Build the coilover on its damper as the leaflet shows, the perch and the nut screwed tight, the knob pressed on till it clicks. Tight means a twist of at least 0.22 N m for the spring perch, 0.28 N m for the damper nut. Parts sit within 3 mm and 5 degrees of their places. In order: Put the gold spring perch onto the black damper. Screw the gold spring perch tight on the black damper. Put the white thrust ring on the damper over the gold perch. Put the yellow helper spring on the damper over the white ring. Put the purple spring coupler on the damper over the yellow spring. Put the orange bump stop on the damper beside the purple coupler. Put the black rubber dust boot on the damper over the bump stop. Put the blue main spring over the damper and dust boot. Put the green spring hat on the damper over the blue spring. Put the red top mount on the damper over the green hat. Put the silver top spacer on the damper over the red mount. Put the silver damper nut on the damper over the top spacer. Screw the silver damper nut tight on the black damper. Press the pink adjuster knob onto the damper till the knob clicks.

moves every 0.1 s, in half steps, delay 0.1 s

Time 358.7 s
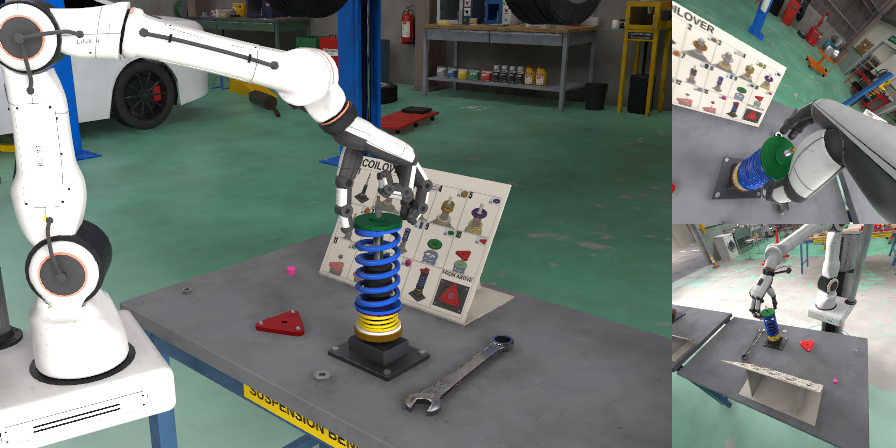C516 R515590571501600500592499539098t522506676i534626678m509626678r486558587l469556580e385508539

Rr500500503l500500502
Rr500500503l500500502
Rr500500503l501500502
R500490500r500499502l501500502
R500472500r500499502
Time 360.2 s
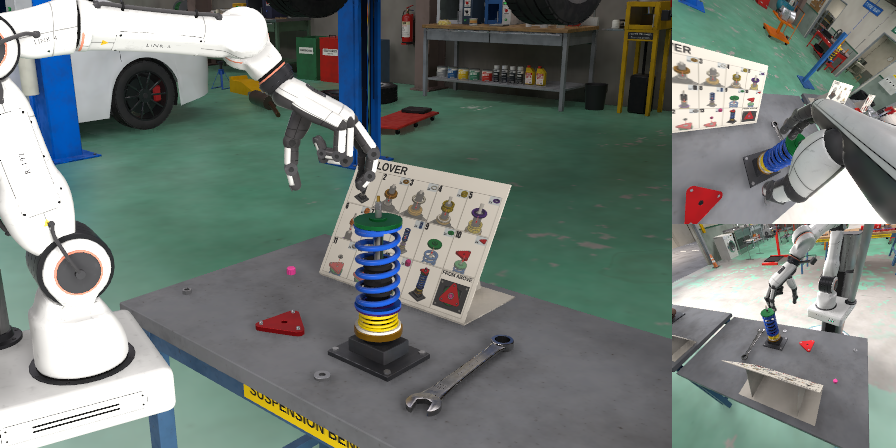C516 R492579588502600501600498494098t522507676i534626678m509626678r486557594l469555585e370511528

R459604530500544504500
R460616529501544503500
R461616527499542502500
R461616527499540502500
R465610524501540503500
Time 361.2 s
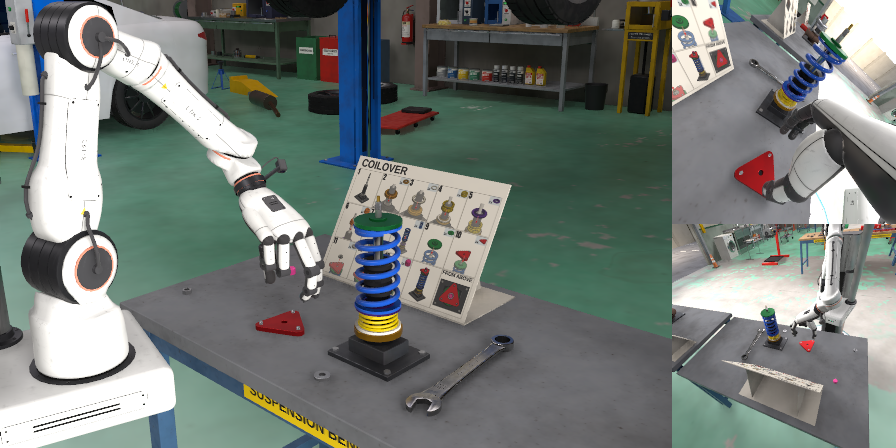C516 R472635602500600500567500426098t522507676i534626678m509626678r486557594l469555585e398510553

R495514502502504501500
hold
hold
hold
hold
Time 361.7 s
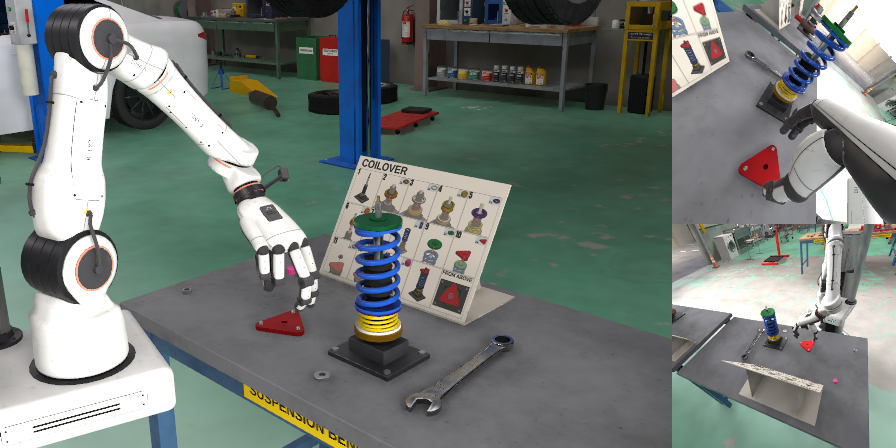C516 R471639603500600501564501423098t522507676i534626678m509626678r486557594l469555585e400511557

hold
R499498497
hold
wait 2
R501518498t500502500i500498500m500499500
R501540498t500508500i499495500m500497500r500500498l501501499
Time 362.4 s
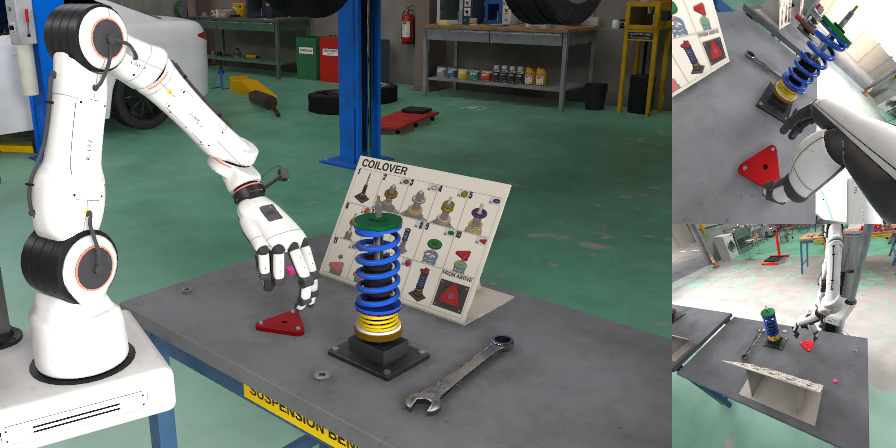C516 R471639603500600501564501423098t522507676i534626678m509626678r486557594l469555585e400511557

R499552497t500503500i500498500m500498500r500499500l501500500
R498550499m500498500r500500501
R499540497i500501500r500500501
R500524496
R500510496t500499500
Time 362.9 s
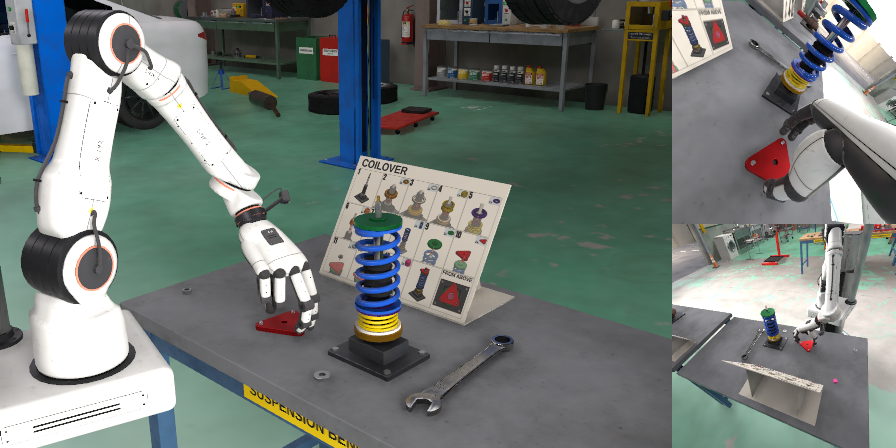C516 R471651603500600500564501423092t522511677i534623678m509623678r486557594l470555585e405513564

hold
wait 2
Rt500505500i500494500m500495500
hold
Rt500505500i500494500m500495500
Rt499500500i500495500m500495500
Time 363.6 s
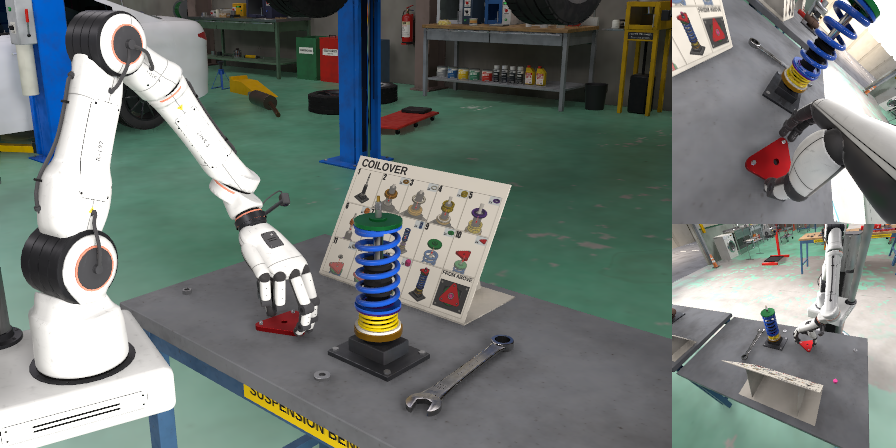C516 R471652602500600501564501423084t522513677i534618678m509619678r486557594l470555585e405513564

Rt500499500i500495500m500495500
Ri500495500m500495500
Ri500495500m500495500
Ri500495500m500495500
Ri500495500m501500500
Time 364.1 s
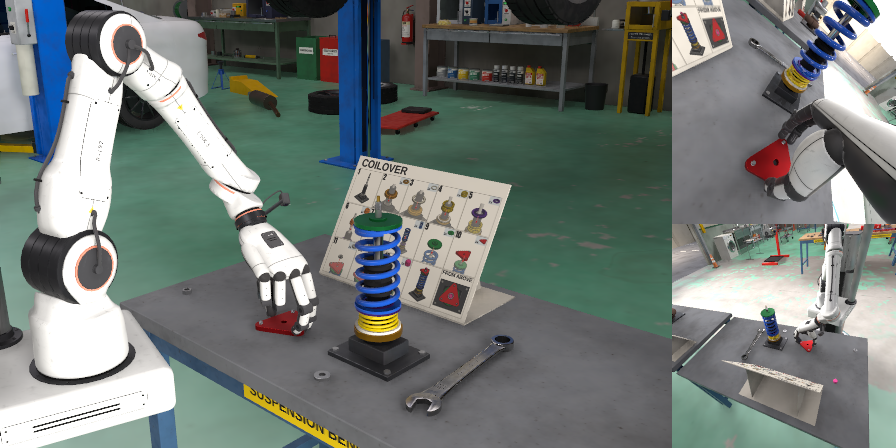C516 R471652602500600501564501423078t521513677i534612678m509612678r486557594l470555585e405513564

Ri500495500m500501500
Ri500495500
Ri500495500
Ri500495500
Ri499495500
Ri499494500
hold
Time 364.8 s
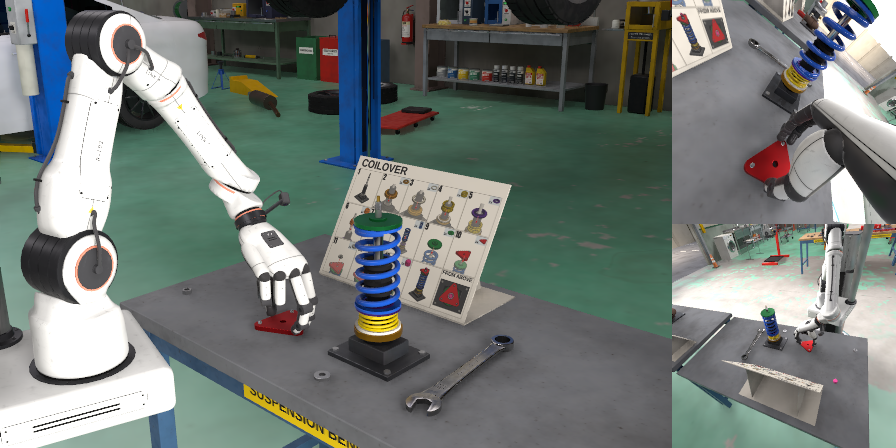C516 R471652602500600501564500423075t521512677i534605678m509612678r486557594l470555585e405513564

Ri500494500
Ri500494500
Ri500493499
Ri500492499
Rt500503500i500498499
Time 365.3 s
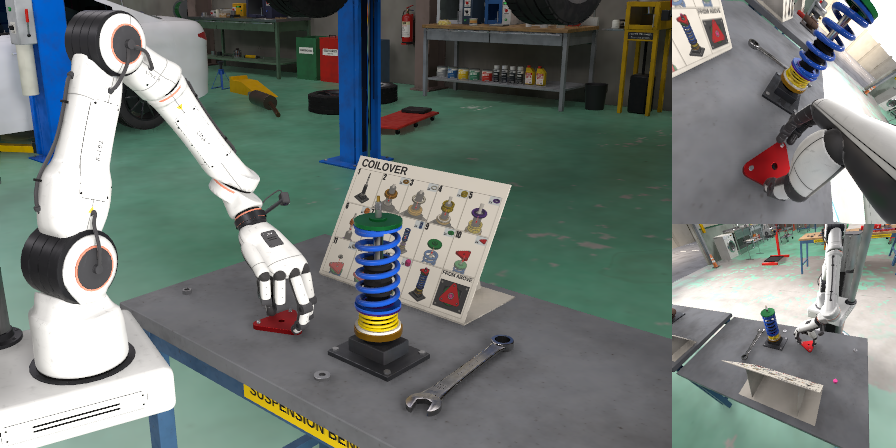C516 R471652602500600501564500423072t521512677i534600679m509612678r486557594l470555585e405513564

Rt500512500i499495499m500496499r500500498l500501498
Rt501522498i498491498m500491498r500500496l501500496
Rt502529497i498487497m500489498r500500496l501501496
Rt502527497r500500496l501501496
R499496497r500500496l501501496
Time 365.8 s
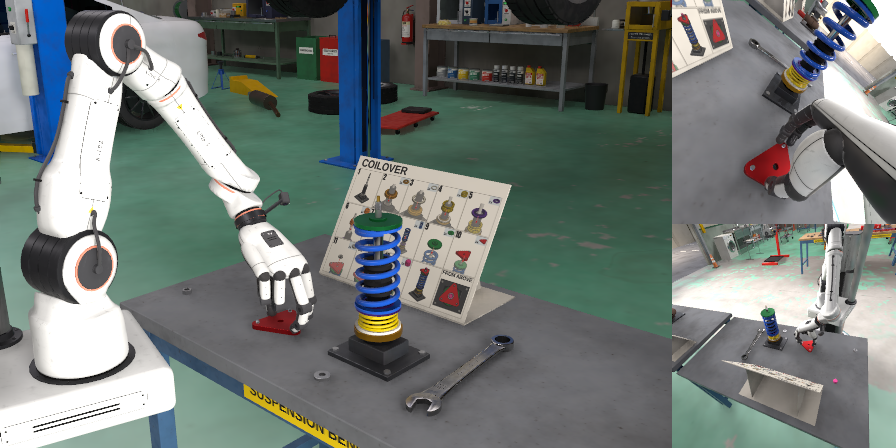C516 R471652602500600501564501423067t521515677i534599678m508608677r486557590l470556581e405513564

R499484497r500501496
R500460500502498501500r500501496l500501497
R502436501502492501500r500501496l500500497
R504412497500480500500r499501496l500501497
R505394494500464500500
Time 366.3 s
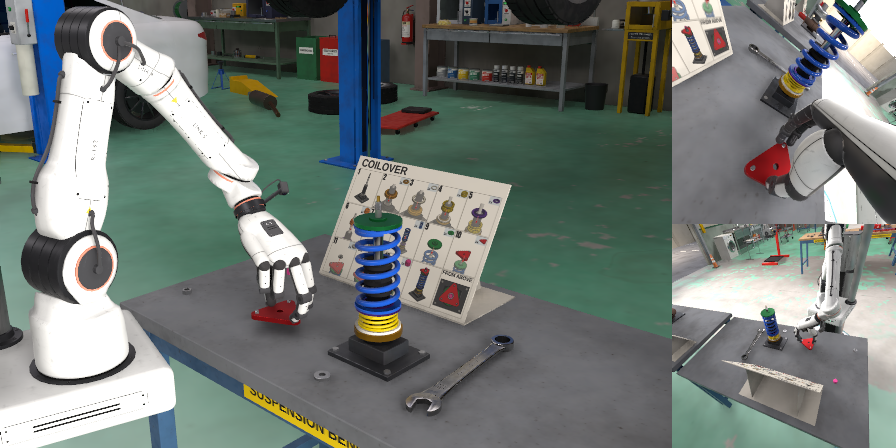C516 R471644603499600501566501425066t520516677i535599678m508609677r486557584l470557576e402511559

R507384490500452500500r499502498l500501498
R514380487500448500500
R521384486500450500500r500502498l500501499
R526380484500450500500
R527386483498450499500
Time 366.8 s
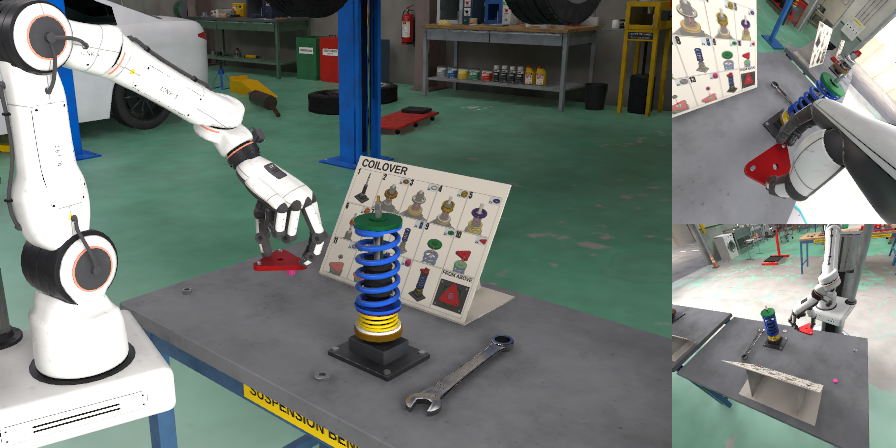C516 R474613600499600501591502459066t520516677i535599678m508609677r486560580l469559573e384508533

R528384481498450499500
R530392477500450500500
R533400477501454498500
R534412475501456498500
R540422471501458498500
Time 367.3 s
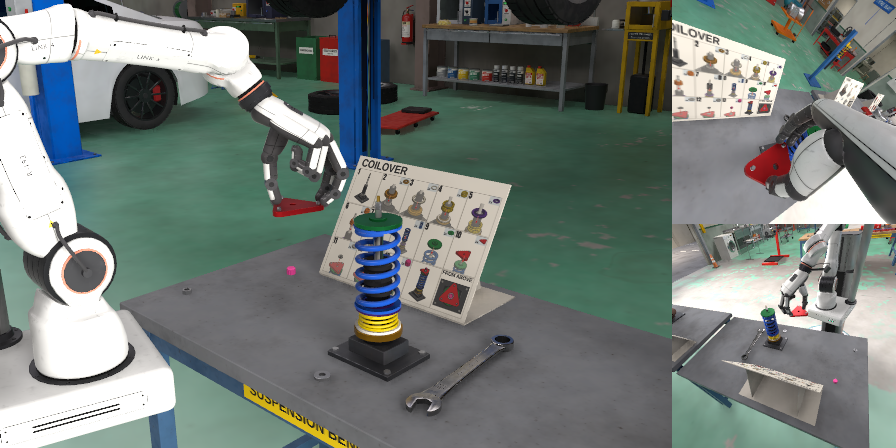C516 R482584595498600500600502504066t520516677i535599678m508609677r486560580l469559572e369512524

R547434466500460500500
R554454463500462500500
R564472459501460498500
R569488455501462498500
R574496449501460498500
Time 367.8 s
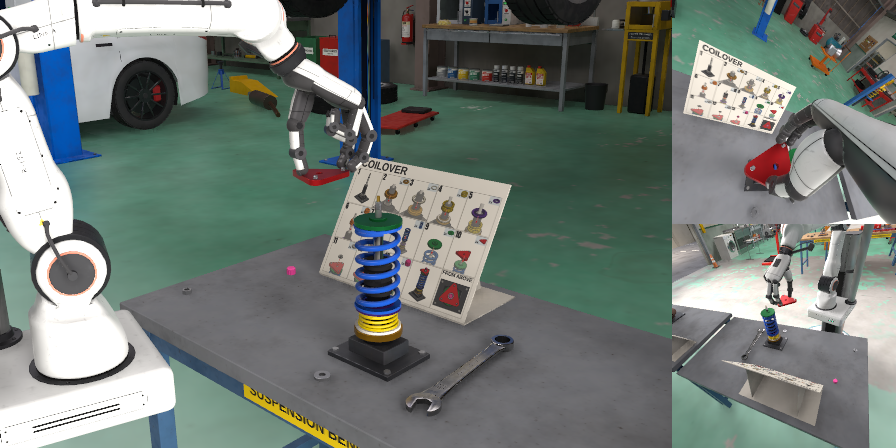C516 R495569586498600500591502542066t520516677i535599678m508609677r486560580l469559572e371510533

R576502445501460498500
R570506449501464498500
R560508459498468499500
R543508471498478499500
R518504487
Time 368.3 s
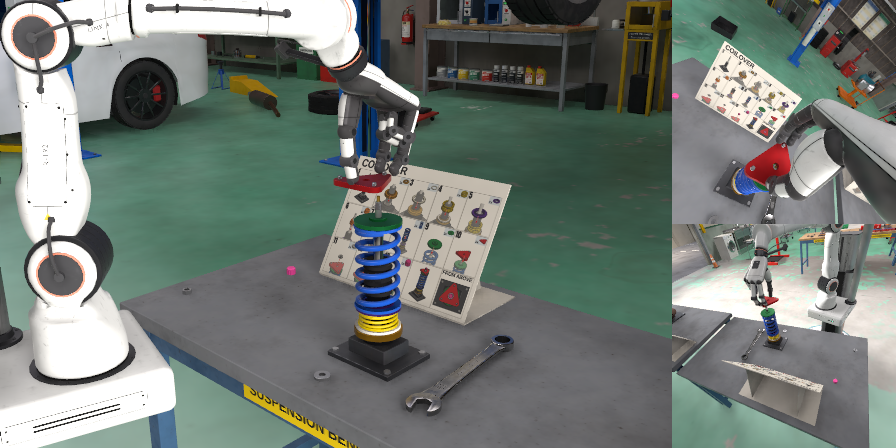C516 R514569573499600499570501571066t519516677i535599678m508609677r486560580l469559572e392508540

R500500496501498498500
hold
R498498499
hold
R500500504
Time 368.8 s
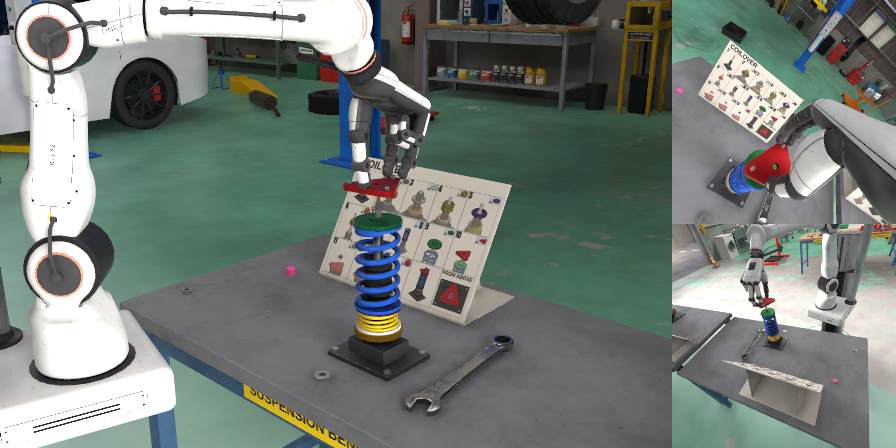C516 R517570572500600500567500574066t519516677i535599678m508609677r486560580l469559572e395508540

R502506513
R503512515
R502516510
R499518502
R498518499500500500500
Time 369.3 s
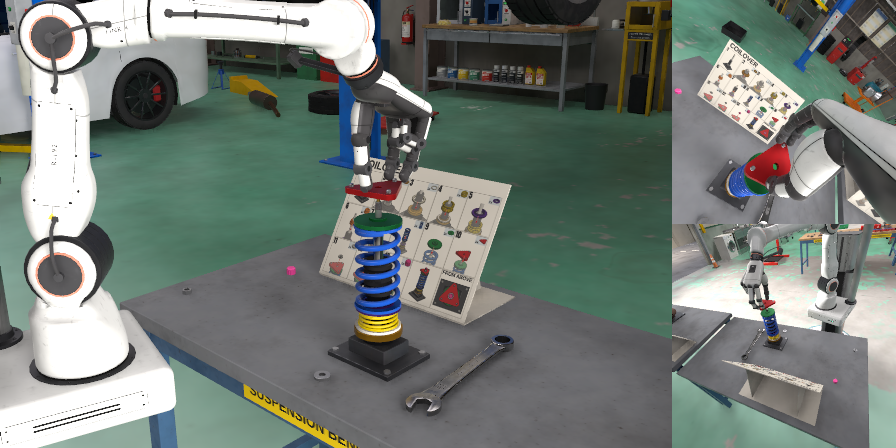C516 R518573574499600500567501574066t519516677i535599678m508609677r486560580l469559572e396508540

R498520499
R498522499
R500522500
R500520500
R500520500
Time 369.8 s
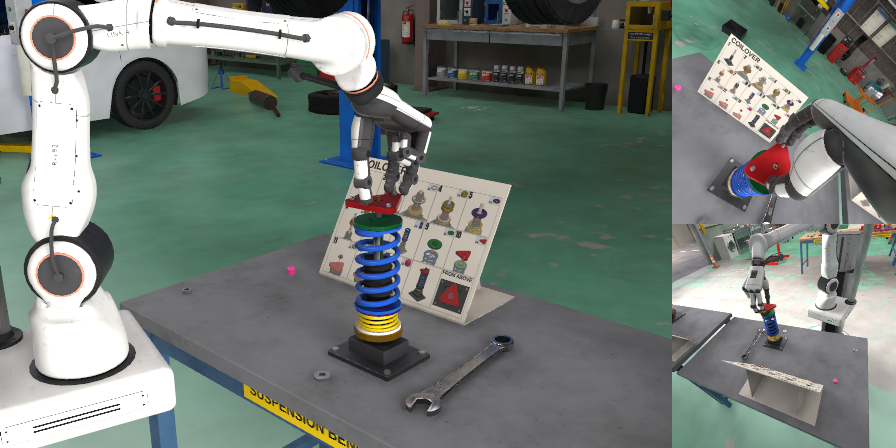C516 R518579574499600500567501574066t519516677i535599678m508609677r486560580l469559572e397508540

R498520499
R498516499
hold
hold
hold
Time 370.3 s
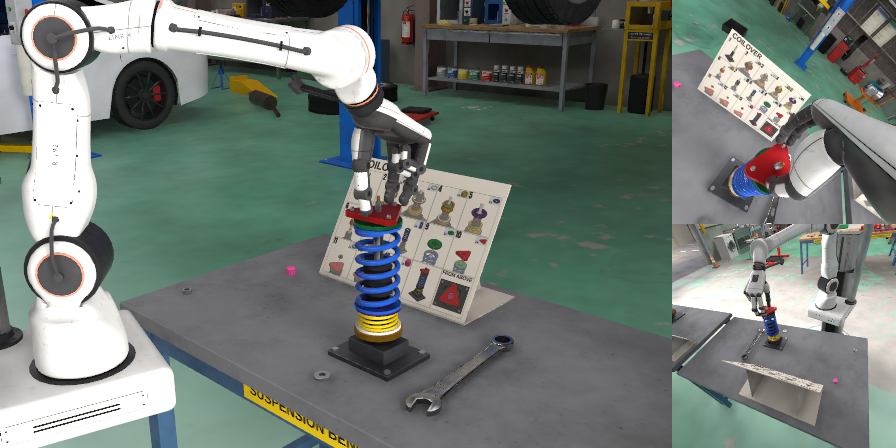C516 R518583574499600500567501574066t520516677i535599678m508608678r486560580l469559572e397508540

Rt503523498i498490498m500493498r500501500l500500501
Rt502512499i498503499m501501499r500498503l502497503
Rt502500500i500517500m501510500r500498507l502497508
Rt502495500i500521500m501512501r500497512l501497510
Rt501493500i500518500m500510501
Ri499507500m500504500r500500506l500500504
Rt500497500i499501500r500500502
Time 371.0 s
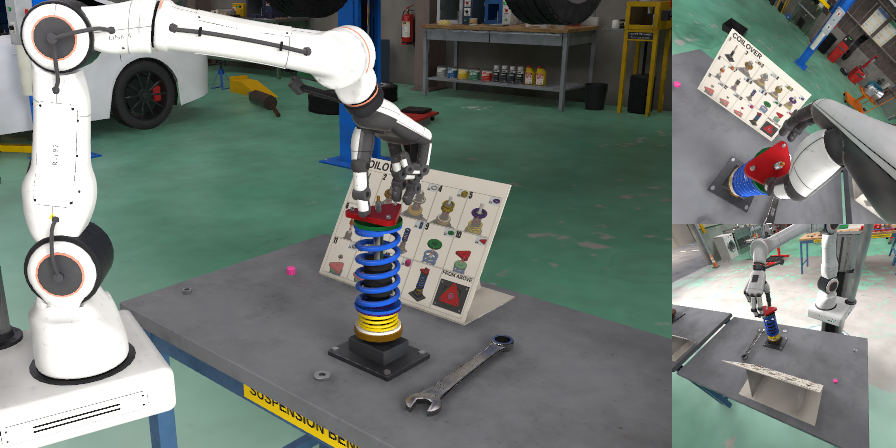C516 R518583574499600499567501574088t521512677i534622678m509621678r486557592l470555583e397509540

Rt500499500
Rt500501500
hold
R498490499
R498474499
R500466500
R500470500
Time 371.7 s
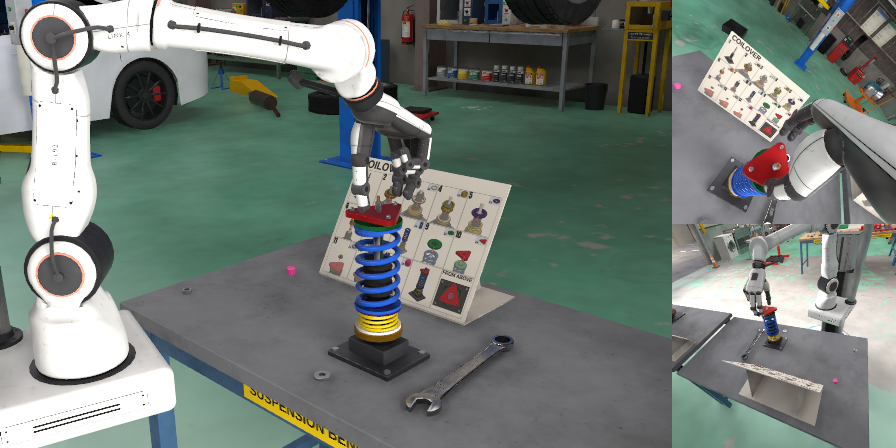C516 R518580574499600500567501574089t521511677i533621678m509621678r486557594l470556584e397508540

R498480499
hold
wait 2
Rt500499500i500501500m500499500
Rt500494501i497508501m499485497
Rt500484501i493518501m498453471
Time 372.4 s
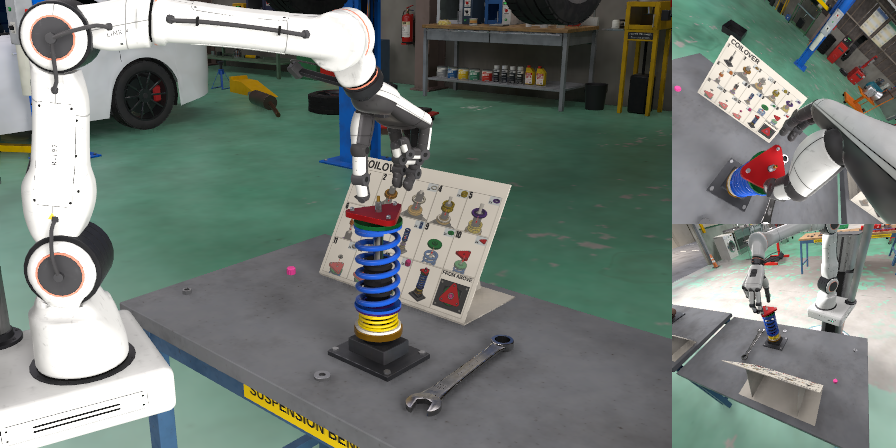C516 R518577574499600499567501574089t521511677i533621678m509621678r486557594l470556584e396508540

Rt500478499i492518500m499446444
Rt501481498i492516497m501466440
Rm502489463
Rt500496499
Rm500500495
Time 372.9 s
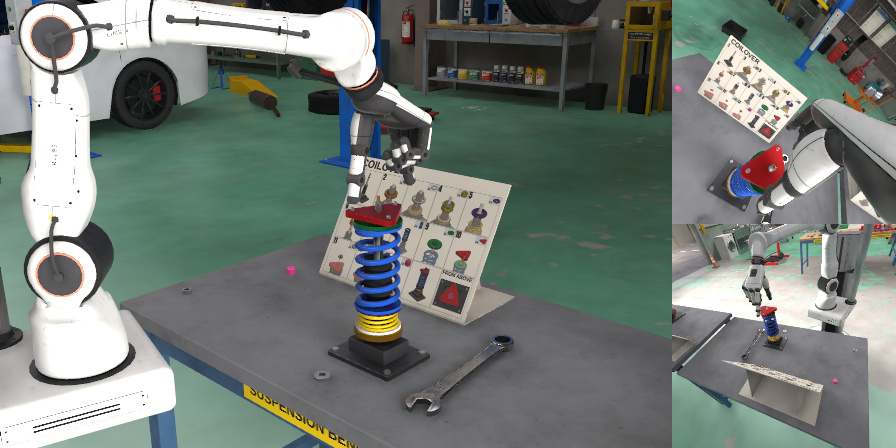C516 R518577574499600499567501574098t522485675i522646677m508562610r486557594l470556584e396508540

Rm500500498
R502500483500508500500t500505501i500494501
R506502454500524500500t500511501i499488501
R507506427500538500500t500512501i499490500
R505512414500548500500t500513500i500493498
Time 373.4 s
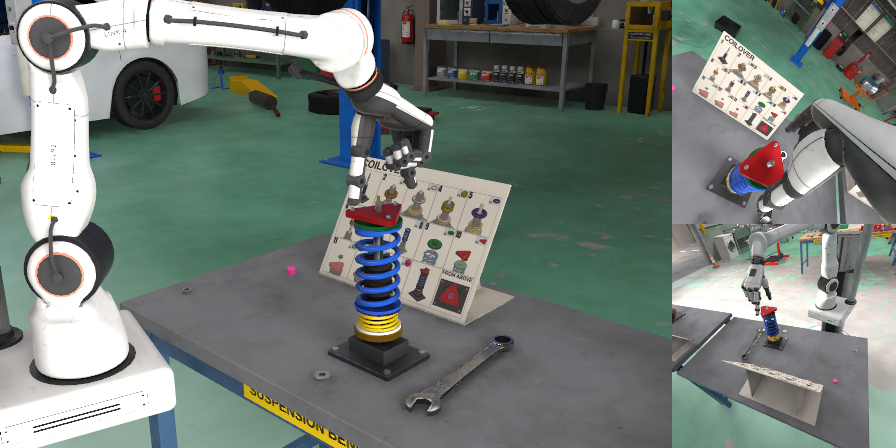C516 R518577570499600500573501569088t522490676i522638679m509562606r486557594l470556584e395508540

R500520419498552499500t499512500i500492499
R494530427498554499500t500512500i500488500
R486540441498554499500t500513500i500486500
R477550454496556498500t500512500i500487498
R471554469496552498500t500510499i500488489
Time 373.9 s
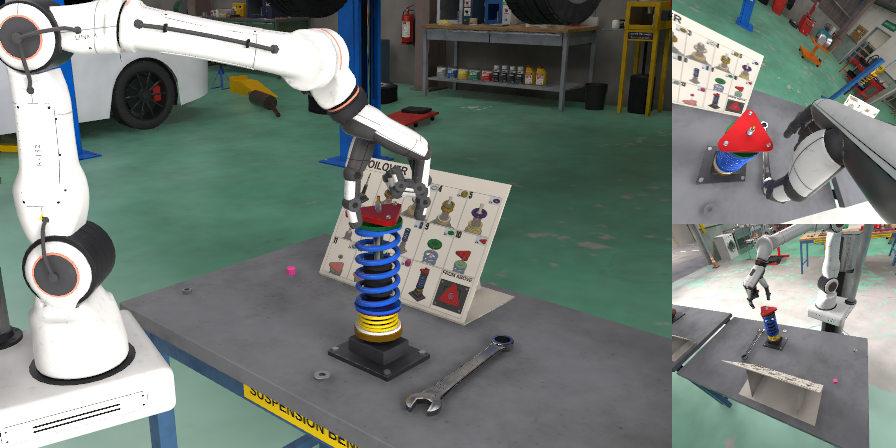C516 R518584550498600502596501527059t521511677i521620678m509562606r486557594l470556584e385508540

R466556482496548500500t500509494i501487481
R465558493496544500500t500509486i502489483
R464560504496540500500t501508484i501497491
R463562510497538501500t500503492i501497498
R459566513498538499500t501506492
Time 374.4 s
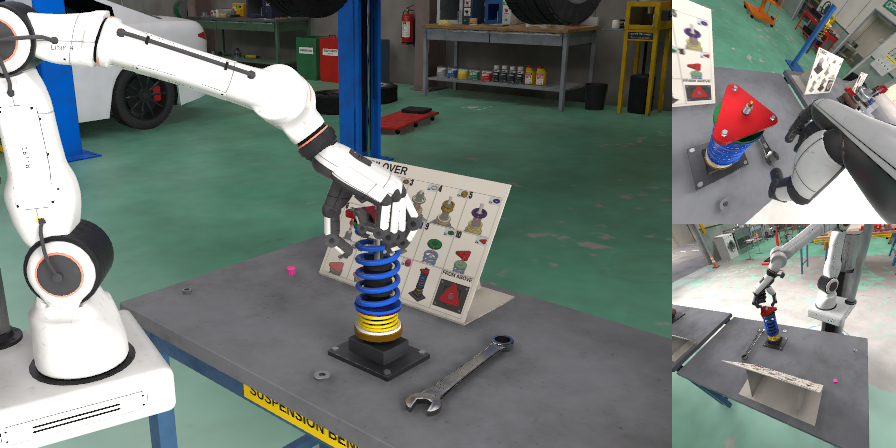C516 R509600545499600501598501483031t522528663i523600657m509562606r486557594l470556584e376509539

R459570514498540499500t501504494i500497500
R458572516497540501500t501503495
R457580518499544502500t501502499
R457586518499548502500t501502500
R458594516497552501500
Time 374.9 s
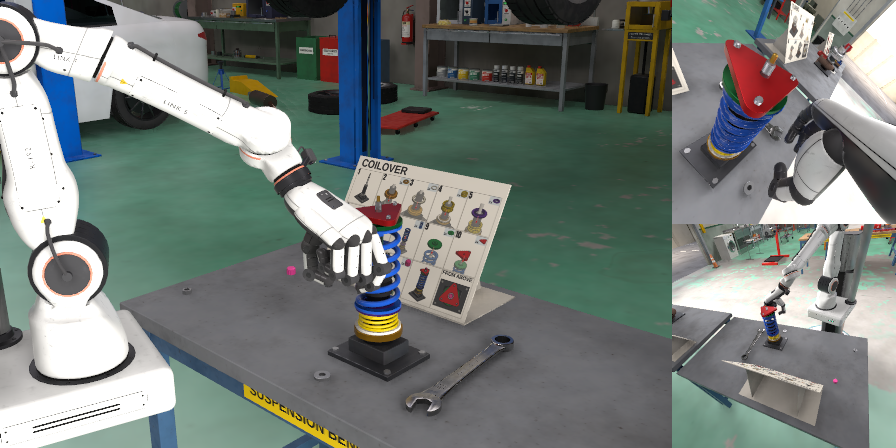C516 R498619549500600501585501447025t523534655i524598657m509562606r486557594l470556584e378509536

R463598514497552501500t500501500
R475590509499548502500
R486578504501540503500
R495554502502528501500
R498522499
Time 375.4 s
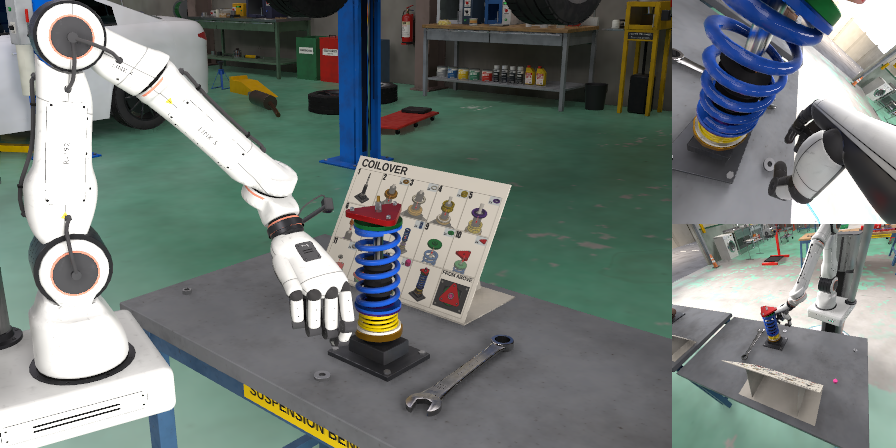C516 R490643552500600500553500415023t524535655i524597657m509562606r486557594l470556584e399509545

hold
hold
hold
R498520499
R496542498
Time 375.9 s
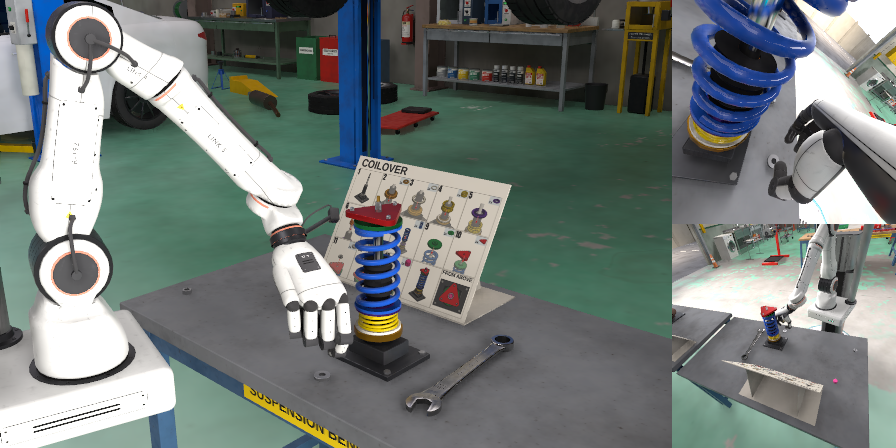C516 R490646552500600500548500412023t524535655i524597657m509562606r486557594l470556584e403509546

R495554497
R495550497500500500500
R495538497
R499526497
R500512500
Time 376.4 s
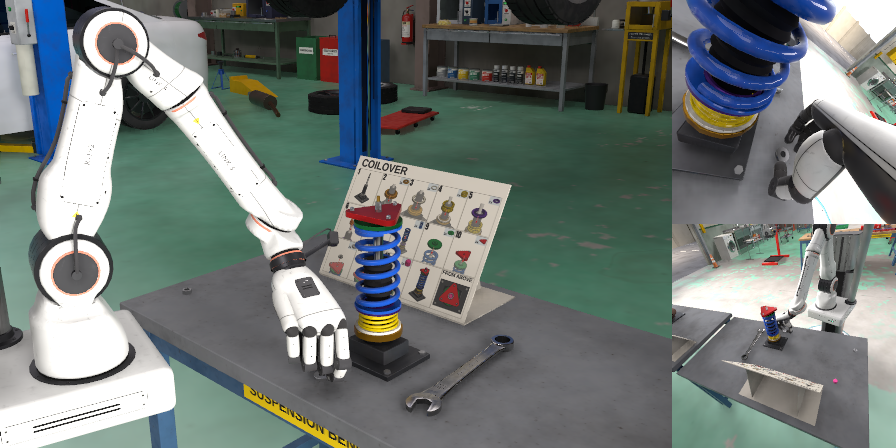C516 R489658552500600500548500412023t524535655i524597657m509562606r486557594l470556584e412512551

hold
R498502499
hold
Rt500503500i500498501
Rt500505500i500496501
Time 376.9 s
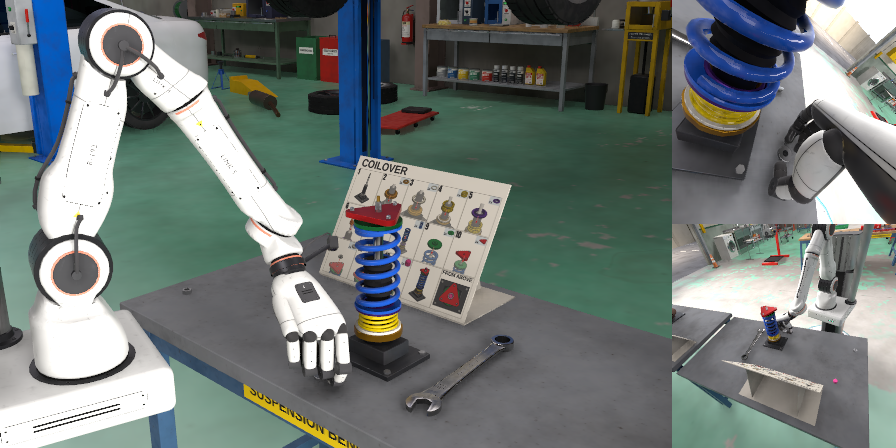C516 R489659552500600500548500412022t524536655i524597656m509562606r486557594l470556584e413512551

hold
Rt501503500i501495501
Ri501495500
Rt500502500i500495500
Rt500503500i500495501
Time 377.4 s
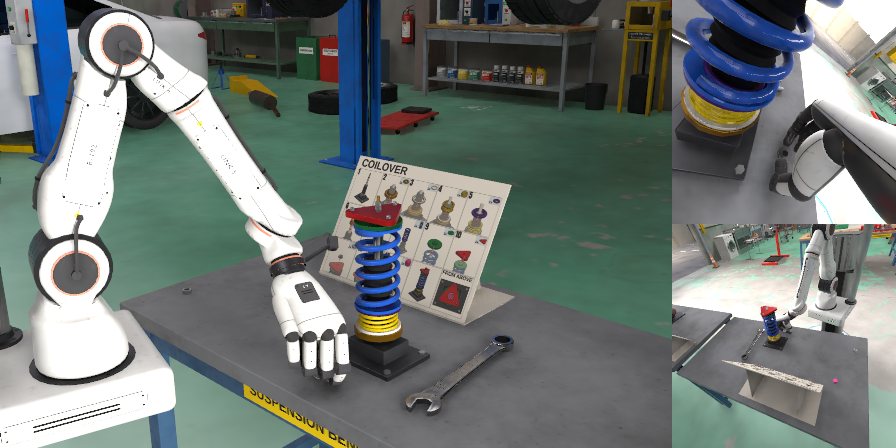C516 R489659552500600500548500412013t525541655i525590656m509562606r486557594l470556584e413512551

Rt500503500i500496501
Rt500499500i500500501
Rt500501499i500499499m500500499r500500499l500500499
Rt500503498i500497498m500499495r500500496l501500496
Rr500500496
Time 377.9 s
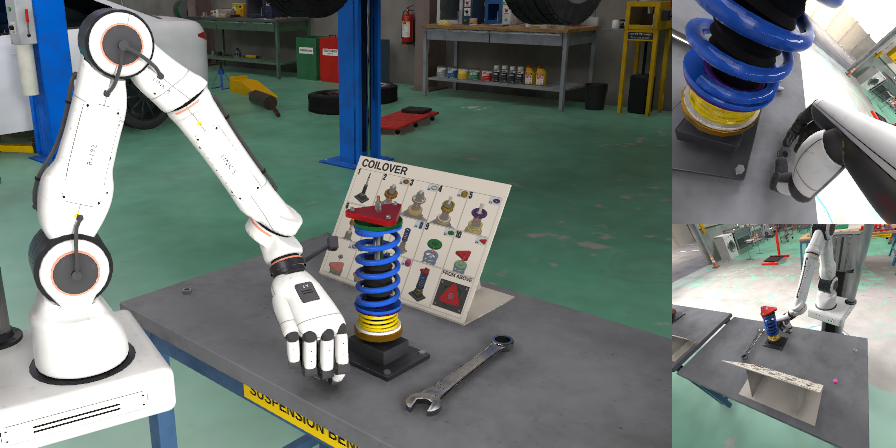C516 R489659552500600500548500412011t524543655i525588656m509561605r486557593l470556584e413512551

Rt500504499i500496499m500500495r500500496l501501496
Rm500500495r500500496l501501496
Rm500500495r500500496
R498500499m500500496r500501496l500501497
R498494499m500501496r499501497l500501497
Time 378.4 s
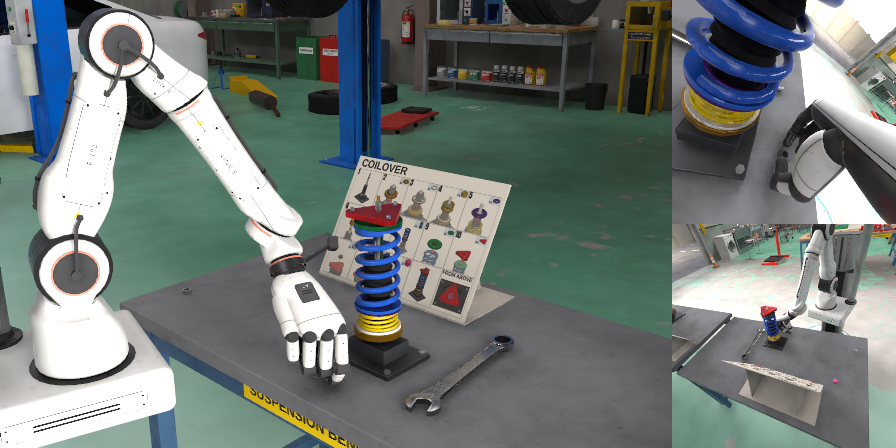C516 R489659552500600500548500412010t524543655i525588656m509561596r486557586l471557577e413512551

R499484497
R501472498m500502498r499502498l500501498
R501462498500498500500
R498436499500488500500
R496408500500476500500r500502499
